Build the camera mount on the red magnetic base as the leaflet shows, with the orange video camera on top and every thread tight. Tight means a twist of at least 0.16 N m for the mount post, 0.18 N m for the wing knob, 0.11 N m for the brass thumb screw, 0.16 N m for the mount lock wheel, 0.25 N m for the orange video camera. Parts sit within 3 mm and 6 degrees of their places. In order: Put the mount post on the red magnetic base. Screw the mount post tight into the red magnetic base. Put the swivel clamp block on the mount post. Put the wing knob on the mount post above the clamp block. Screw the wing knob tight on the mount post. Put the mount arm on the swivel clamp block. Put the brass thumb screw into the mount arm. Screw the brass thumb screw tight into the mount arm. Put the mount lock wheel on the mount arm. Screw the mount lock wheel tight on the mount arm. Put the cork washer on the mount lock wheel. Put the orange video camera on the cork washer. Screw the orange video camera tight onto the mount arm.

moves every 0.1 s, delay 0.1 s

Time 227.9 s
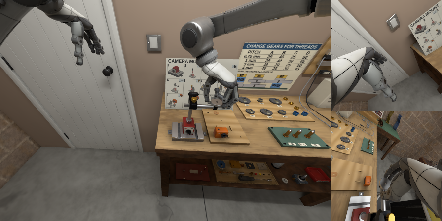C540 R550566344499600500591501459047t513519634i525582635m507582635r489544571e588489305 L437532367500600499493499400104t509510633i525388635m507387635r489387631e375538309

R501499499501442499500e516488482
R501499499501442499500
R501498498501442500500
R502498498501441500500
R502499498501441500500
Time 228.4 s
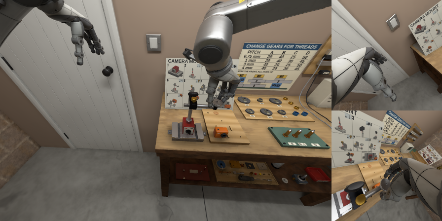C540 R550565344500600499580501560047t513519634i525582635m507582635r489544571e599483295 L437532367501600499493499400104t509510633i525388635m507387635r489387631e376538309

R502499498500442500500
R501499498500443501500e554527471
R501499499501443502500
R502499499501447502500t500503500i500497500m500498500
R503498499501455502500t501505500i500495500m500496500e531529483
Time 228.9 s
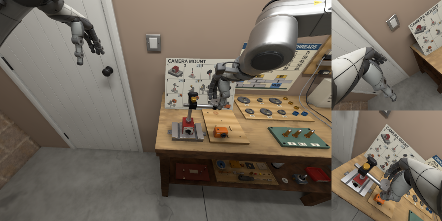C540 R549565344501600499486501599046t513519634i525582635m507582635r489544571e625494280 L437532367500600499493499400104t509510633i525388635m507387635r489387631e375538309

R502499500501466502500t501505500i500495500m500496500
R501499500501482502500t501504500i500496500m500496500
Rt500507498i500497499m500498499
Rt501519496i499491498m500493498r500500497
Rt502527492i499487497m500489496
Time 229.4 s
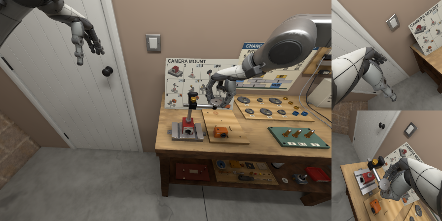C540 R550565345500600500448500586037t514524634i526577635m507577635r489544571e635503275 L437532367500600499493499400104t509510633i525388635m507387635r489387631e375538309

Rt502525493r500500497
R499499499500504500500t502524494i498487497m500489497r500500497
R499499499500517500500t501521494m500490497r500500497
R499499499500531499500t501513497i499492498m500494498r500500497
R498500498500543499500t501513497i499493499m500495499r500501497
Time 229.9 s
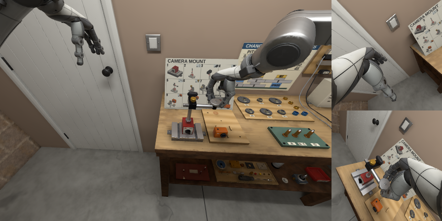C540 R550565345499600500464500593034t514525634i526576635m507576634r489544565e633502275 L437532367500600499493499400104t509510633i525388635m507387635r489387631e375538309

R498499499500552499500t501514497r500501497e458466524
R499499500500557499500t501514497r500501497
R498499500500558499500t501513497r500501498e442471533
R498499500500558498500t501512498
R499499500500558498500t500512498r500501499
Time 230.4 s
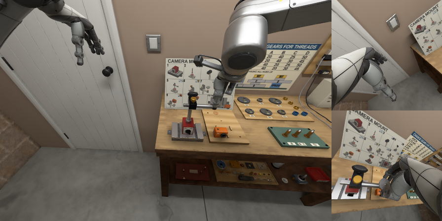C540 R550566344498600499557501582035t514525634i526576636m507577635r489546561e613487287 L437532367500600499493499400104t509510633i525388635m507387635r489387631e375538309

R500500500500559498500t500511498m500495499e449495530
R500500499500559498500t500511498
R500500499500558499500t500511498i499494499
R500500499499558499500t500510498e475512522
R501501499499558500500t500509498
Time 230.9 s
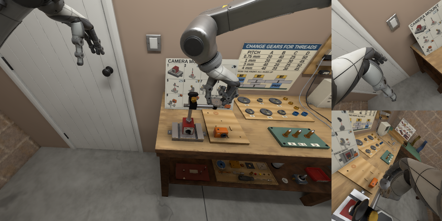C540 R550565344499600501599501489035t514525634i526577636m507577635r489546560e591485301 L437532367500600499493499400104t509510633i525388635m507387635r489387631e375538309

R501500499500558500500t500509498m500496498
R502500499500558500500t500508499e501516512
R502500499499558500500t500508499m500496499
R501500499499559501500t500510498m500495499e516512502
R502500499500559501500t500510498i499493498
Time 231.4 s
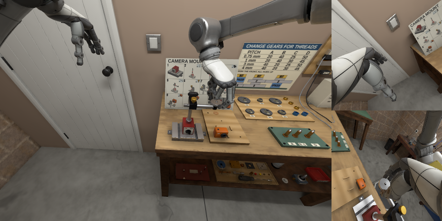C540 R549565344501600500538500407036t514525634i526577636m507577635r489546560e589491307 L437532367500600499493499400104t509510633i525388635m507387635r489387631e375538309

R502500499500558501500t500510498
R501500499500558501500t500509498e541513487
R501500498500558501500t500510498e548516481
R502500498500559501500t500511498
R502500499500559501500t501513497e546508467
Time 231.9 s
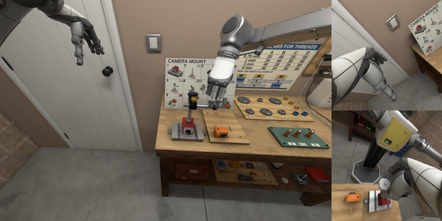C540 R549566344501600500437501422035t514524634i526576635m507576635r489546560e607496300 L437532367500600499493499400104t509510633i525388635m507387635r489387631e375538309

R501499498501558501500t501513497i499493499
R501499498501559502500t501513497e537502460
R501499498501559502500t501513498m500495499e532502461
R500499499501559501500t501513498
R500500499501556501500t500509498i499495499m500497499e502476468
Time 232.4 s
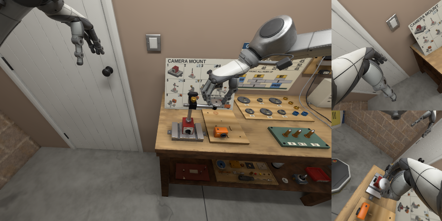C540 R549566344501600499402501519035t514525634i526576635m507576635r489546560e627496280 L437532367500600499493499400104t509510633i525388635m507387635r489387631e375538309

R499499498502547501500t500503500i500498500m500499500e491472476
R499499498501536500500t500500499i500501500m500501500
R499499499501519500500t500500499
R499499499501503500500t500500499i500502500m500501500
R501500499500485500500m500502500
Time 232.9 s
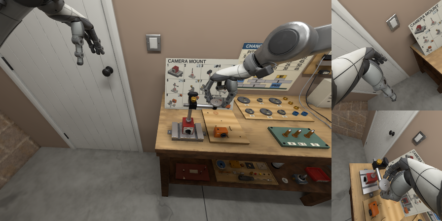C540 R549565345500600500432500573039t514522634i526577635m507577635r489546560e623483269 L437532367500600499493499400104t509510633i525388635m507387635r489387631e375538309

R502500499500471500500t500498500i500504500m500504500
R502500500500457500500t500497500
R501500500500447500500
R500500499500442501500t500499500i500502500m500501500r500498505
R499499499499441501500r500497507
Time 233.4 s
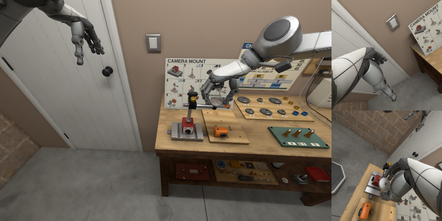C540 R549566345501600500401501512046t513519634i526581635m507581635r489546560e630499278 L437532367500600499493499400104t509510633i525388635m507387635r489387631e375538309

R499499499499441500500i499501500m500501500r500497507e470513547
R499500499499441500500r500499506
R499500499499442500500
R499500499500442499500e456501537
R499499499500441499500
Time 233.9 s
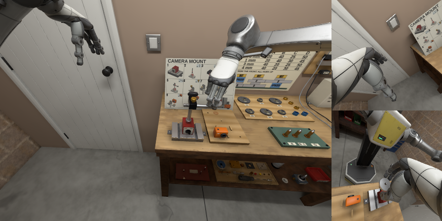C540 R549566344499600501442500418047t513519634i525582635m507582635r489543570e617507300 L437532367500600499493499400104t509510633i525388635m507387635r489387631e375538309

R499499499500441498500r500500501e457497526
R499499499500442498500e459489518
R499499499500442498500e456471506
R500499498500442498500e456461496
R500498498501442498500e467466491
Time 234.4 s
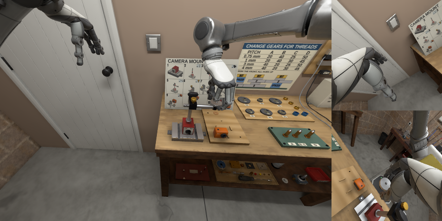C540 R549566344499600500544501410047t513519634i525582635m507582635r489543571e596500309 L437532367500600499493499400104t509510633i525388635m507387635r489387631e375538309

R500498498501442499500e478470487
R501498498500441499500e490475485
R502498498500441499500
R502499499501442499500e515489483
R501499499501442499500
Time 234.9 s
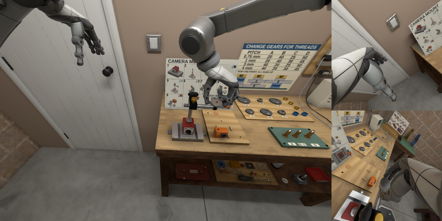C540 R550566344499600499600501496047t513519634i525582635m507582635r489543571e589485302 L437532367500600499493499400104t509510633i525388635m507387635r489387631e375538309

R500498498501442500500
R501498498501442500500
R502499498501442500500
R502499498501441501500
R501499498500442501500
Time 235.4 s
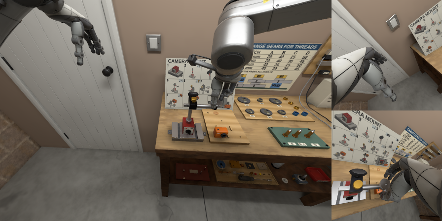C540 R550566344500600499551500586047t513519634i525582635m507582635r489543571e609486290 L437532367501600499493499400104t509510633i525388635m507387635r489387631e375538309

R501499498501443501500e550529470
R501499499501445501500t500501500i500498500m500499500
R502499499501453502500t501504500i500495500m500496500
R502499501501464502500
R501499501501479502500t501504500i500495500m500496500
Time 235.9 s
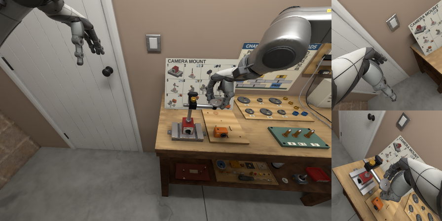C540 R549566344501600500459501591042t514521634i525579635m507580635r489543571e632500277 L437532367500600499493499400104t509510633i525388635m507387635r489387631e375538309

Rt500503500m500497500
Rt500506499i500497499r500500499
Rt501518496i499492498m500493498r500500497
R500499498500502500500t502529492i499486496m499488495
R500499498500514500500t502527493i499487497r500500497
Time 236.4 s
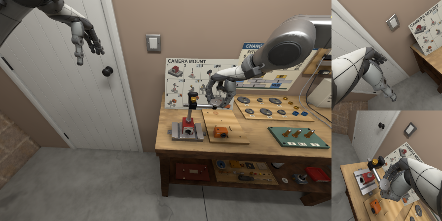C540 R550566345500600500449500586035t514524633i525576635m507576635r489543569e635505275 L437532367500600499493499400104t509510633i525388635m507387635r489387631e375538309

R499499498500528500500t502526493i498486497m499487496r500500497e483479507
R499499498499541500500t502524494m500489497r500500497
R498499499500551499500t501519495i498489498m500491498r500500497
R499499500500556499500t501517496i499491498m501493498r500501497e450467530
R499499500500558499500t500514497i499493498m500495498r500501497
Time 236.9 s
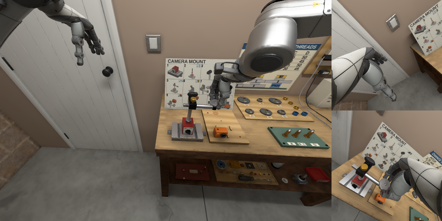C540 R550566344499600499513501599034t514525634i526575635m506575635r489543565e625495281 L437532367500600499493499400104t509510633i525388635m507387635r489387631e375538309

R499499500500558498500t500511498i499494499m500496499r500501497
R499500500500558498500t500510498i499495499m500496499r500501498e443486533
R499500500500558498500t500509498i499494499
R500500499500559498500t500509499r500502499
R500500499499559499500t500510498e463507525
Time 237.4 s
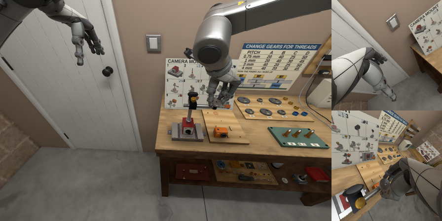C540 R550566344499600500593501536035t514525634i526576636m507577635r489545561e599484296 L437532367500600499493499400104t509510633i525388635m507387635r489387631e375538309

R500500500499558499500t500511498i499493498m500494498
R500500499500558499500t500510498
R501500499500558500500t500510498e491515516
R501500499499559500500t500511498i499492499
R501500499499558500500t500513497i499491498m500493498
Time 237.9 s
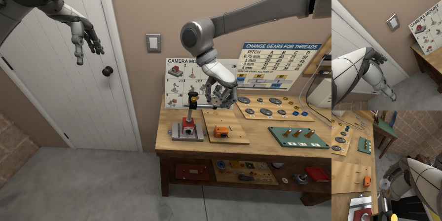C540 R550566344500600501576500435035t514525634i526576635m507576635r489546560e588489306 L437532367500600499493499400104t509510633i525388635m507387635r489387631e375538309

R501500499500558501500t500513497e515513503
R502500499500559501500t500512497
R502500499500558501500t500512497i498492498m500494498e527506491
R501500499500558501500t500512498e537509487
R501499499500559501500t500514497e545512482
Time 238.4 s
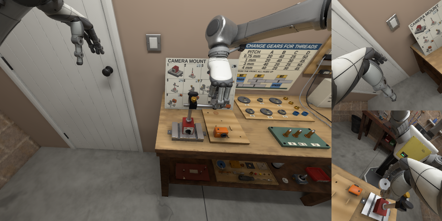C540 R549566344501600500479501402035t514525634i526576635m507576635r489546560e597494305 L437532367500600499493499400104t509510633i525388635m507387635r489387631e375538309

R502499499500559502500t500515497i499491499m500494499e549513475
R502499498500559502500t500516497
R501499498501558501500t500515496e542504463
R501500498501558501500t500513497i498493498e538503461
R501500498501559501500t499510498i498494498m500496499e532501461
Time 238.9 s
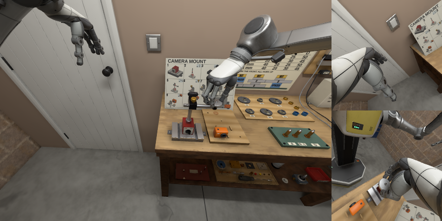C540 R549566344502600500404501471035t514524634i526575636m507575635r489546560e620497290 L437532367500600499493499400104t509510633i525388635m507387635r489387631e375538309

R501500498501559501500t499509498i499495498m500497499e523496463
R500499498501558501500t499507499i499496499m500498499
R500499498501549501500t500503500i500498500m500499500e494473475
R499499498501538501500t500500499i500500501m500500501
R500499499501522501500t500500499
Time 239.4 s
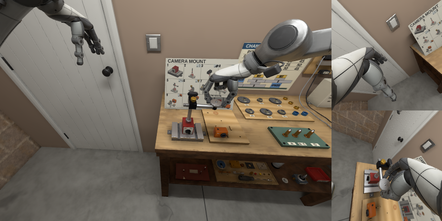C540 R549566345500600499423501564037t514523634i526576635m507576635r489546560e627490272 L437532367500600499493499400104t509510633i525388635m507387635r489387631e375538309

R500499499501507500500t500500499i500501500m500501500
R500500499501489499500i500502499
R501500499500474499500t500499500i500503499m500503499
R502500500500459500500t499497501i500504500m500504500
R502499500500448500500t499496501
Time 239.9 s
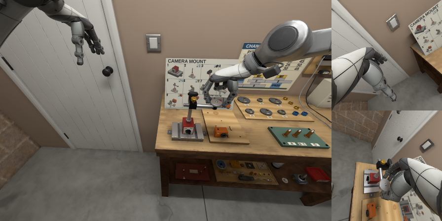C540 R549566345501600500416501554041t514521633i526579635m507578635r489546560e628490272 L437532367500600499493499400104t509510633i525388635m507387635r489387631e375538309

R500499499499443501500t500499500i500503500m500502500r500499503
R499499499499441501500t500501500m500502500r500498506
R499500499499441501500r500497507e473515546
R499500499499442500500r500498507
R499499499499442500500
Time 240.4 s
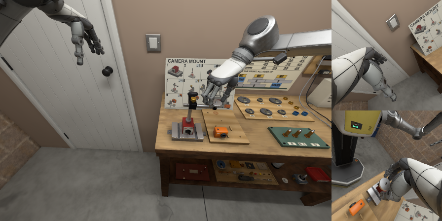C540 R549566344500600501411500453047t513519634i526582635m507582635r489544567e625505290 L437532367500600499493499400104t509510633i525388635m507387635r489387631e375538309

R499499500499442499500r500500503e456502539
R499499500500441499500
R498499499500441499500e457497527
R499500498500442498500e459493520
R499499499500442498500e456475508
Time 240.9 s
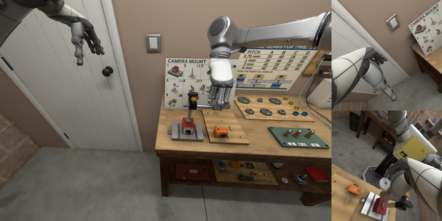C540 R549566344498600500499500400047t513519634i526582635m507582635r489543571e606506308 L437532367500600499493499400104t509510633i525388635m507387635r489387631e375538309

R499498499500442498500e456462498
R499497498500441498500e462460490
R500498497500442499500e474467487
R501499498500442499500
R502498499501442499500e503484486
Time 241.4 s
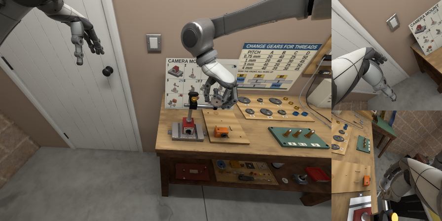C540 R550566344499600499587500451047t513519634i526582635m507582635r489543571e588490306 L437532367500600499493499400104t509510633i525388635m507387635r489387631e376538309

R502498499501441500500
R501498499501441500500e522490481
R500498498501441500500
R500499498501442500500
R501499498501442500500
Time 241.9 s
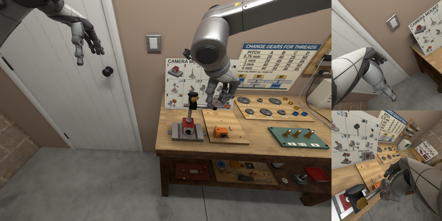C540 R550566344500600499584501554047t513519634i526582635m507582635r489543571e598484296 L437532367500600499493499400104t509510633i525388635m507387635r489387631e375538309

R502499498501442500500
R502499498501442501500
R501499498500443501500
R501499498500444501500t500501500m500499500
R501499499501451502500t501504500i500496500m500496500e535530479
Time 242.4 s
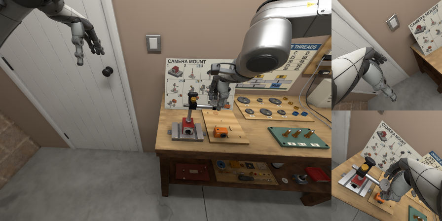C540 R549566344501600499495501600047t513519634i526582635m507582635r489543571e624494282 L437532367500600499493499400104t509510633i525388635m507387635r489387631e375538309

R502498500501461502500t501505500m500495500
R501498500501476502500i500496500m500495500
R500499500501490502500t500499500i500499500m500499500
Rt500509499i499497500m500497499r500500499
Rt502521495i499492498m500492497r500500497
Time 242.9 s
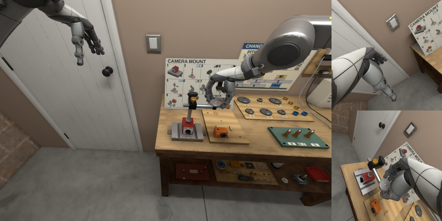C540 R549566345500600500448500586039t514522634i526578635m507578635r489543571e635505276 L437532367500600499493499400104t509510633i525388635m507387635r489387631e375538309

R500499498500501500500t502526493i499489498m500489496
R500499498500512500500t501519495i499493498m500491497r500500497
R499500499500525500500t501519495i499491498m500489497r500500497
R499500499499539500500t501518495r500500497e475474513
R499499499499550499500t501521495i499490498r500500497
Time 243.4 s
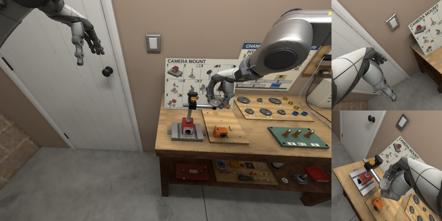C540 R550566345499600500471500596035t514526634i526576635m507577635r489543566e633502276 L437532367500600499493499400104t509510633i525388635m507387635r489387631e375538309

R499499499500556499500t501520495r500501497
R499499500501558499500t501519495i498491498r500501497e446471533
R499499500500558498500t501518496i498492499m499490498r500501497
R499499500500558498500t501517496i499493499m499491498r500501498
R499500500500558498500t501516497e447492530
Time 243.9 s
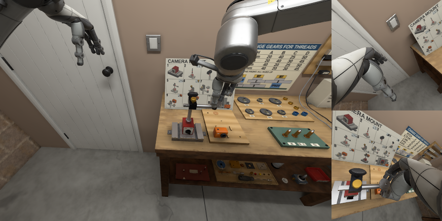C540 R550566344498600500567501574035t514525634i525576635m507577635r489545562e611487290 L437532367500600499493499400104t509510633i525388635m507387635r489387631e375538309

R500500499500559498500t500514497i499494498m500492497r500502499
R500499499499559499500t500512498i499494499m500493498
R501500499499559499500t500511498i499495499e472510523
R501501499499558499500t500511498
R501500499500558500500t500511498
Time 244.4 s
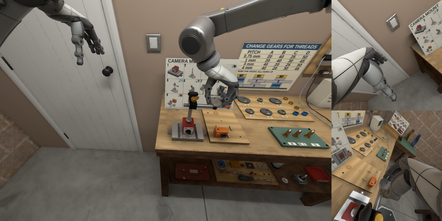C540 R550566344500600500597500476035t514525634i526577635m506577635r489547560e590487303 L437532367500600499493499400104t509510633i525388635m507387635r489387631e375538309

R501500499500558500500t500510498e499516513
R501501499499558500500t500510498m500493498
R501500499499558501500t500509498e513513504
R501500499500558501500t499509498
R501500499500559501500t499510498
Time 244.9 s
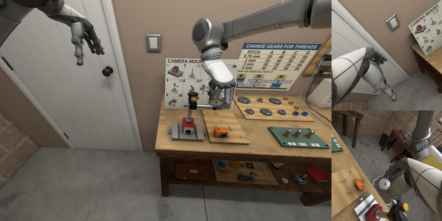C540 R549566344500600500526500403035t514525634i526577635m506577635r489547560e591493307 L437532367500600499493499400104t509510633i525388635m507387635r489387631e375538309

R501500499500559501500t500511498
R501500499500558501500t500511498i499494499e540508481
R501500499500558501500t500511498e545510476
R501499499500558501500t499511497e546509470
R500499499501559501500t499511498
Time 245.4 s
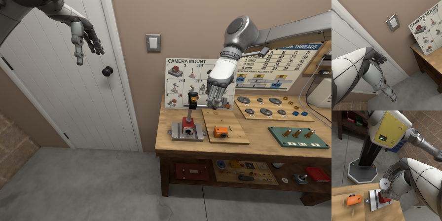C540 R549566344501600500427501431035t514525634i526576635m506576635r489547560e610497299 L437532367500600499493499400104t509510633i525388635m507387635r489387631e375538309

R500500498501559501500t499511498i499495499e539502461
R500500498501558502500t499512498e534502461
R501500498501558501500t500513497m500495499e526499463
R500499498501558501500t500511497i499497499m500496499
R499499499502551501500t500505499i500498499m500498499
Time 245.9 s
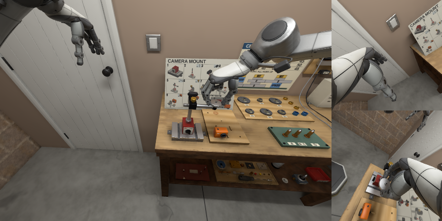C540 R549566345501600499405501532035t514525634i526576635m506576635r489547560e628496278 L437532367500600499493499400104t509510633i525388635m507387635r489387631e375538309

R499499498502541500500t500499500i500499500m500499500
R499499499501525500500i500500501m500501500
Rt500499500i500501500
R501500499500492499500i500502500m500501500
R502500499500477499500t500499500i500503500m500502500
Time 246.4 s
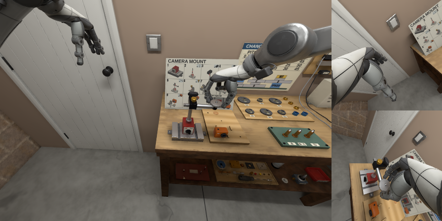C540 R549566345500600500431500572039t514521634i526576635m506577635r489547560e622482269 L437532367500600499493499400104t509510633i525388635m507387635r489387631e375538309

R502500499500461500500t500497500i500504500m500504500
R502500499500449501500
R501499500500443501500t500499500i500502500m500503500r500498504
R499499500500441501500i500501500r500499506
R498499499500441501500i500501500r500499506e474517547
